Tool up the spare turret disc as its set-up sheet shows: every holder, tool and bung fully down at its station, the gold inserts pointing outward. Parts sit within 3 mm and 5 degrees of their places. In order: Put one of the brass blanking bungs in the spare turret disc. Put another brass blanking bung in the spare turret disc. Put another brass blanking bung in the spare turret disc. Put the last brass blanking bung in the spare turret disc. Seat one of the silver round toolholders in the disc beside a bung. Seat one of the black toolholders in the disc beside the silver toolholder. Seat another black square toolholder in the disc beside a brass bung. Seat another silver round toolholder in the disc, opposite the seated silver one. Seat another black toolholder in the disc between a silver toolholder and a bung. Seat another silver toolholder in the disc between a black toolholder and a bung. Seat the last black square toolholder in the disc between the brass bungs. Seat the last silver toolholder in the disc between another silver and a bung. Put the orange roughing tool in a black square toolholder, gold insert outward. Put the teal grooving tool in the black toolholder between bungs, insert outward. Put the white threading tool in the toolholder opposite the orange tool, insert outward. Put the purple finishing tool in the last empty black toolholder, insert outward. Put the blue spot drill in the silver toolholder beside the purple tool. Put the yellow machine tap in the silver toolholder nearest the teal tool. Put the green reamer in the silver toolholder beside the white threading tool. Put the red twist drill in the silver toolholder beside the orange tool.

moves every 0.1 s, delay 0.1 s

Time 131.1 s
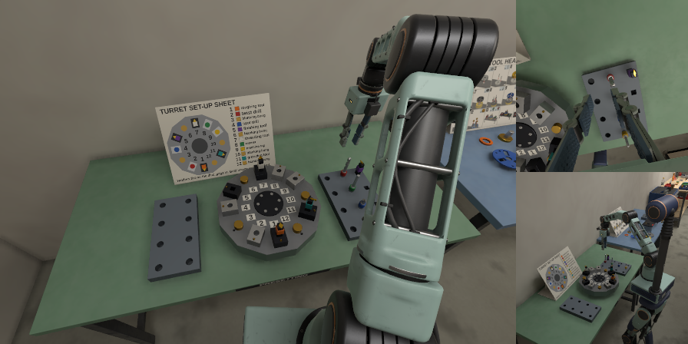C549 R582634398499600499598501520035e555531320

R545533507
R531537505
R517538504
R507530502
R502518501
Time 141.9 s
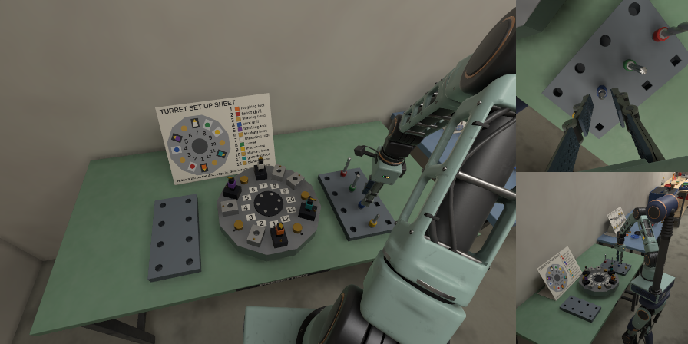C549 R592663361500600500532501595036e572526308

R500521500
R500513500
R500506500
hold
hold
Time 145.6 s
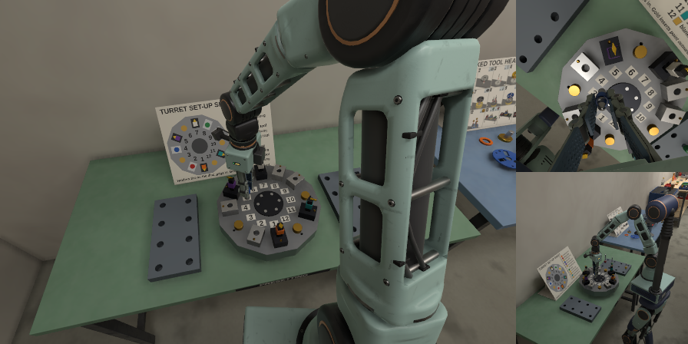C549 R489639350501600499532500595021e526509296

R472511497
R483510498
R493506500
R499503500
hold
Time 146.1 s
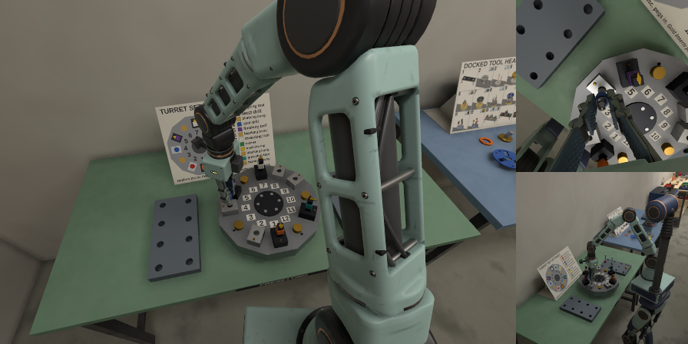C549 R478644349500600500532500595021e519513300

hold
hold
R500502500
R500504500
R500506500
R500508500
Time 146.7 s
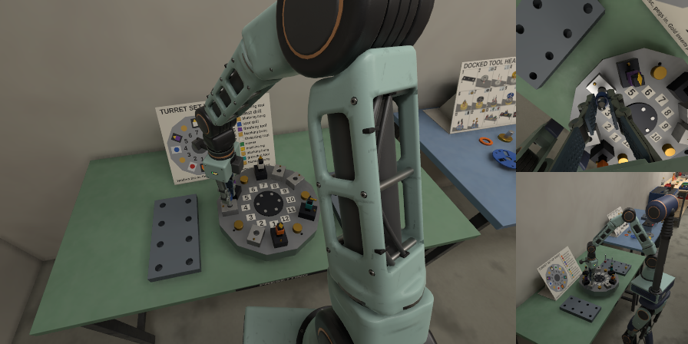C549 R478645349500600499532500595021e519513301

R500512500
R500515500
R500513500
R500509500
hold
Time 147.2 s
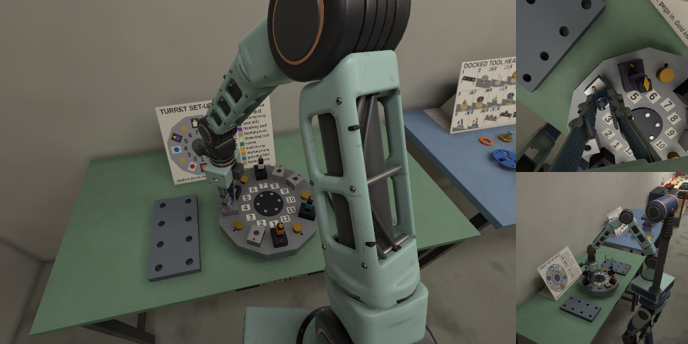C549 R478651349500600499532501595021e517516304

R500502500
hold
hold
R500502500500500500512
R500501500
R500500500
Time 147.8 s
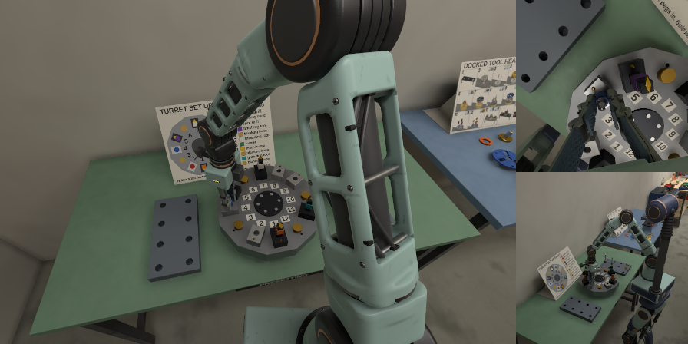C549 R478652349500600500532500595025e516516305

hold
R500498500
R500498500
R500493500
R500486500
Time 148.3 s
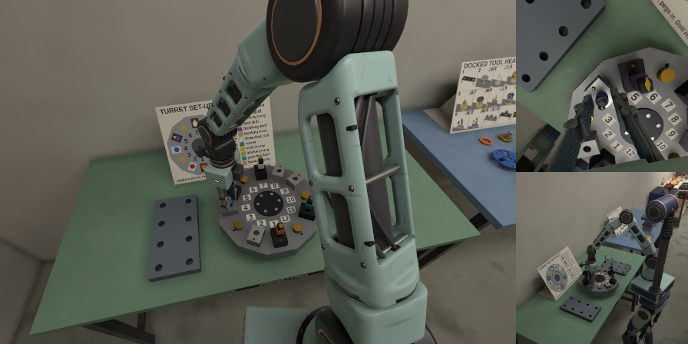C549 R478651349500600500532500595033e517516305

R500473500
R501462500500500500503
R507461499
R514466499
R528472499499501500500
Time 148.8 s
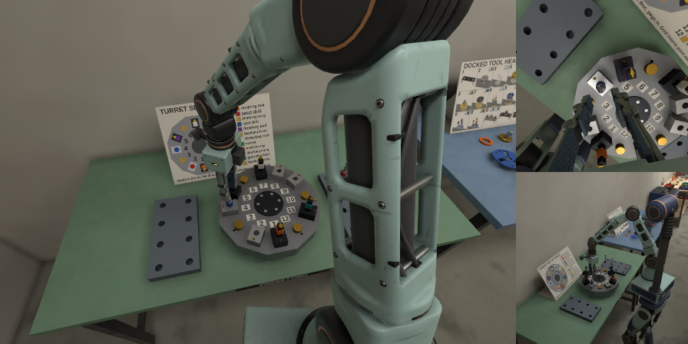C549 R480634349500600500532500595036e521509296

R541477498
R551483497499501500500
R556488497500502500500
R559493497
R560497496499501499500
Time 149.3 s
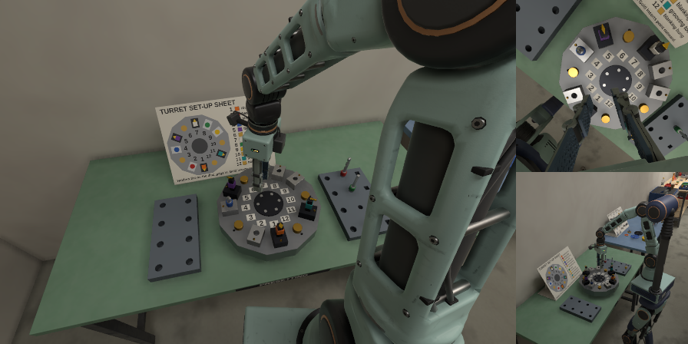C549 R506624347499600500534500594036e531502282

R561502496499501499500
R559507497500502499500
R559511498
R560515497500501499500
R559519497500501499500
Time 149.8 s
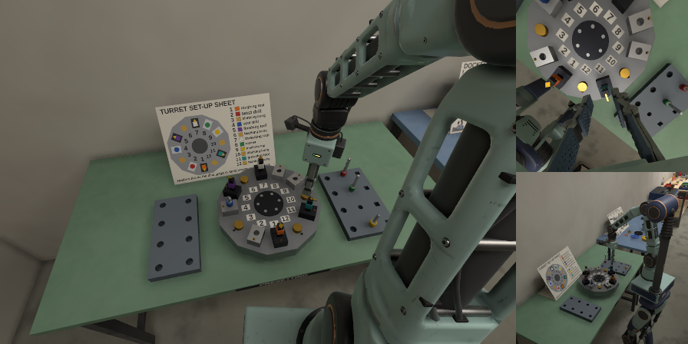C549 R539627346499600500536500593036e539501278

R559523496499502499500
R559527497
R559530498500501499500
R559532497501501499500
R558531496501502499500
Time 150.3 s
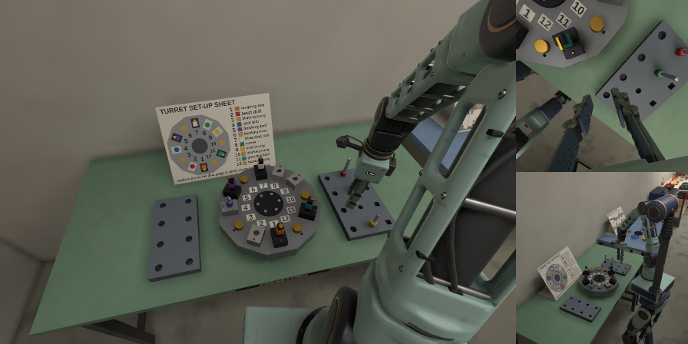C549 R572642344498600499539502592036e551506287

R552528497
R542524498
R529516499
R517508499500501499500
R507503500
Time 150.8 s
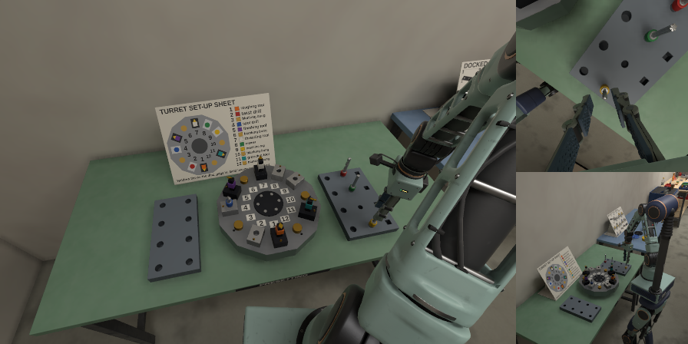C549 R595654342499600499540501592036e567515296

hold
R500500501
hold
R500501500
R500505500500500499500
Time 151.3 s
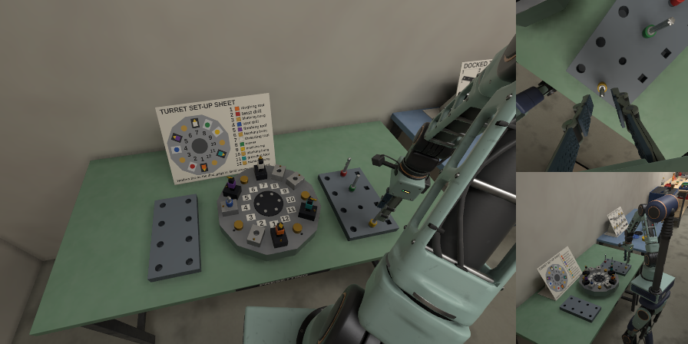C549 R596655342499600499541501591036e568516296

R500512501
R500522501
R500529500
R500528500
R500524500
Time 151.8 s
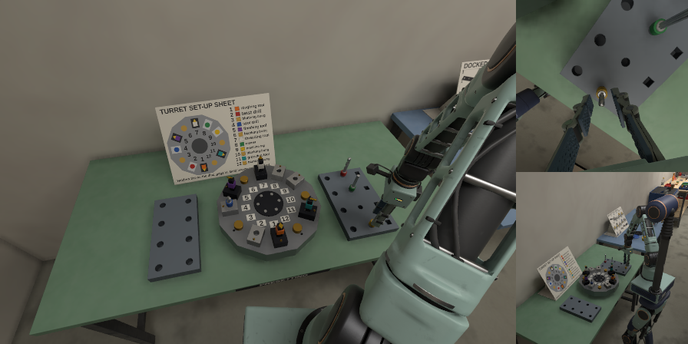C549 R596666342500600499541501591036e571521301

R500517500
R500511500
hold
hold
R500500500501500500474
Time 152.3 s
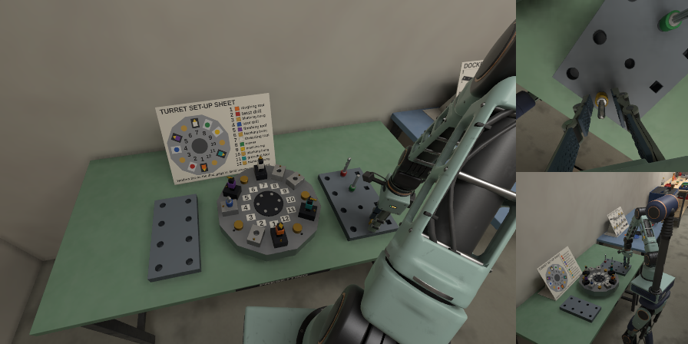C549 R596672342500600499541501591036e574526306

hold
hold
hold
hold
hold
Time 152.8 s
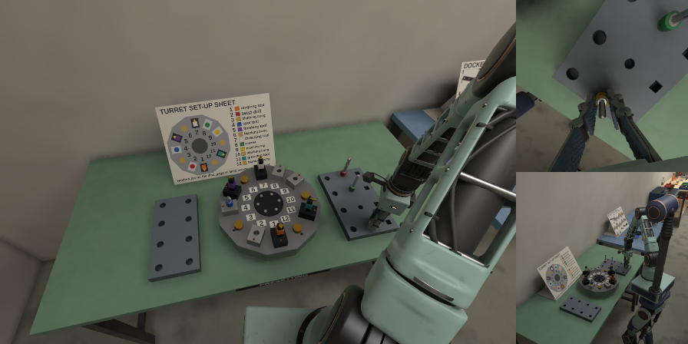C549 R596672342500600500541500591021e574526305

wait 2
R500495500
R500488500
R500479500
R499472501
R495469503
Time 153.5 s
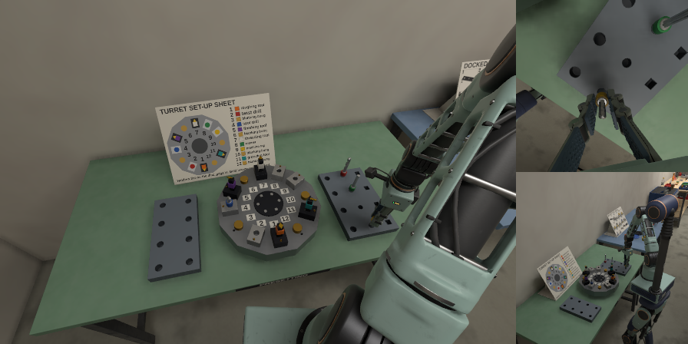C549 R596666343500600500541500591021e572522303

R488471506
R477474512
R467475518
R459477522
R454479526
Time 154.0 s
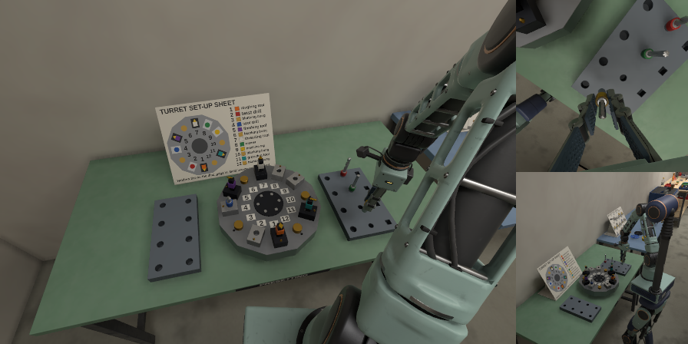C549 R584651349500600500541500591021e562514297

R452482526e473495505
R452484526
R452488526
R452491526
R452494526
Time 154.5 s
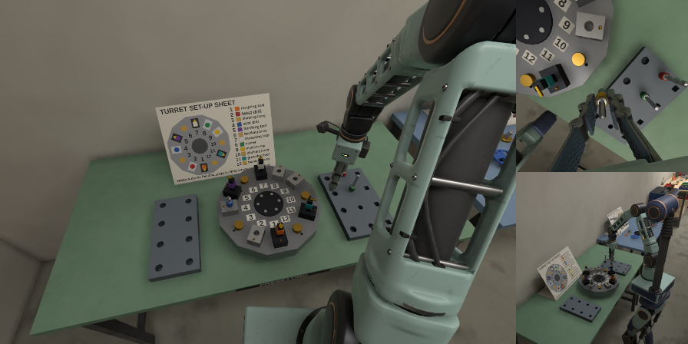C549 R558642363501600500541500591021e548512300

R453497525
R459500522
R466502519
R476504513500500501500
R486506508
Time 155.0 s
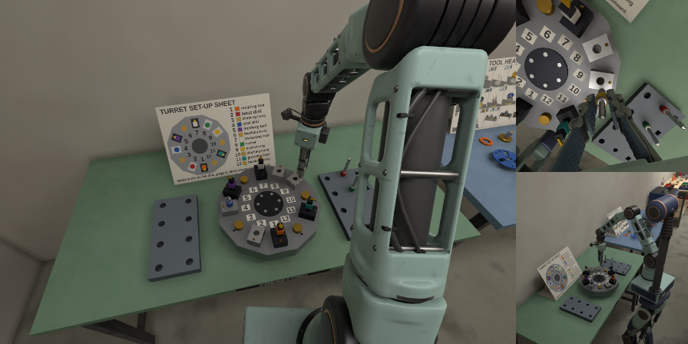C549 R535642375501600499541501591021e539516307

R495506504
R498505501
R500503500
hold
hold
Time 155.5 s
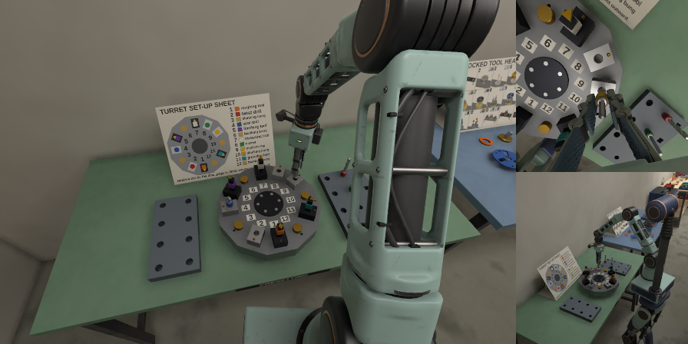C549 R533644377500600499541501591021e538518310

hold
R500501499
R500503499
R500506499
R500509500
R500512500
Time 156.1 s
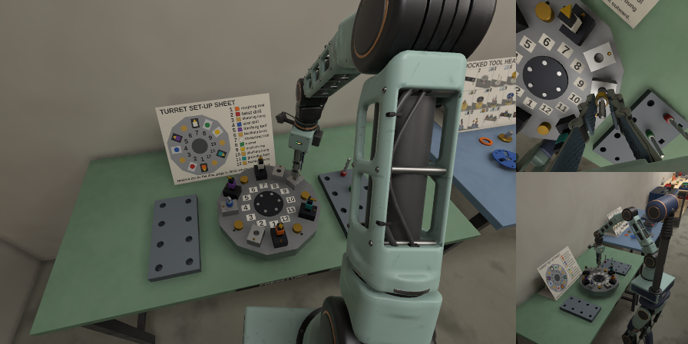C549 R533646377500600499541501591021e538518311

R500514499
R500513500
R500509500
R500504500
hold
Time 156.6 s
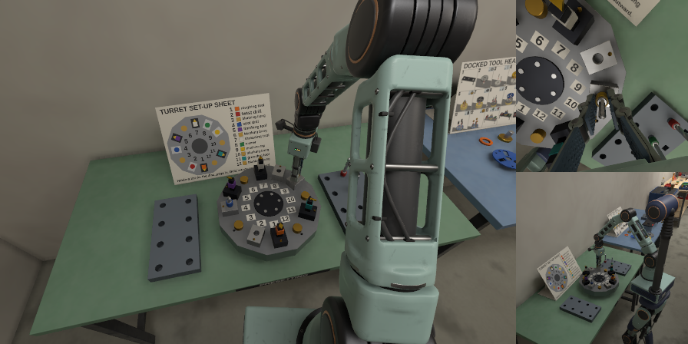C549 R533652377500600499541501591021e538521314

hold
R500501500500500500512
hold
R500500500
hold
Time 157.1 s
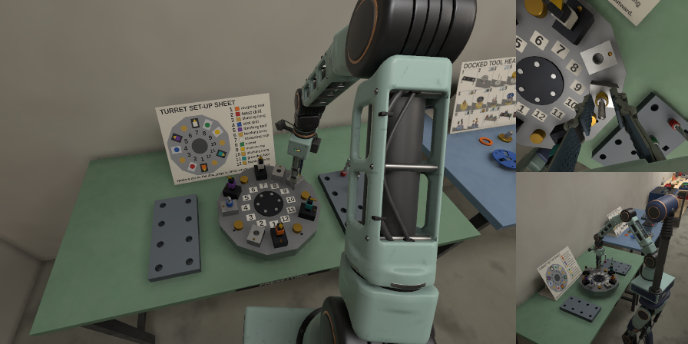C549 R533653377500600499541501591033e538521314

R500498500
R500498500
R500495500
R500491500
R500479500
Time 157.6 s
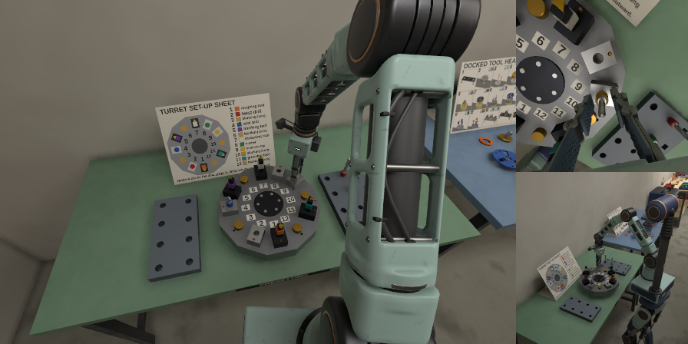C549 R533651377500600499541500591033e538521313

R500469500
R500464500
R501466500500500500503
R507476500
R515486500
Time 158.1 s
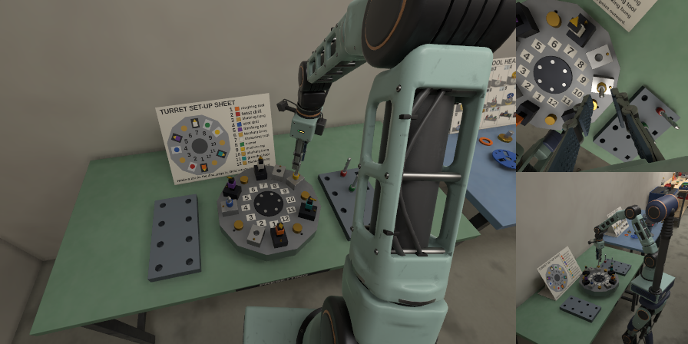C549 R534634377500600500541500591036e538514305

R530497501
R544506502
R555515503
R562521503
R564524503
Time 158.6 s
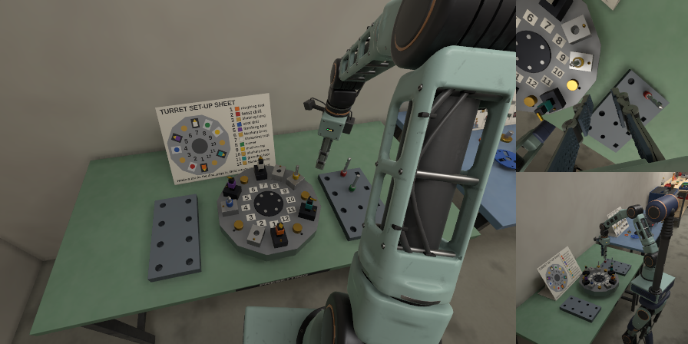C549 R555636378500600500541501591036e546515305

R563525503
R556523503
R545520502
R530514501
R518508500
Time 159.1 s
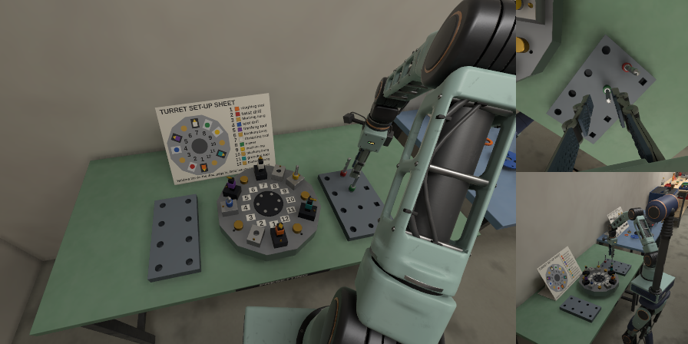C549 R585649379499600499541501591036e562525312

R508504500
hold
hold
R500499500
R500500500
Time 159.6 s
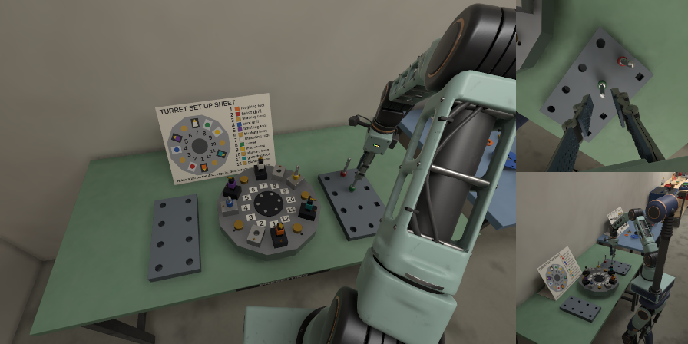C549 R588650379500600500541500591036e564527313

R500507500
R500516500
R500528500499500500500
R500537500
R500538501e502520516
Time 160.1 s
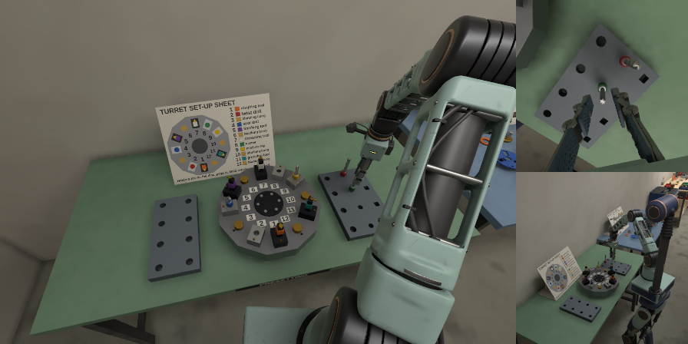C549 R588659379500600499541501591036e565531316

R500533500
R500522500
R500513500
R500505500
hold
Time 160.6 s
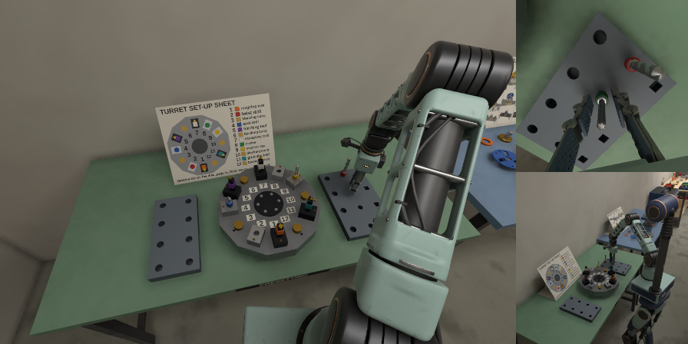C549 R588673379500600499541501591036e567539322

R500500500
R500500500500500500474
hold
hold
hold
hold
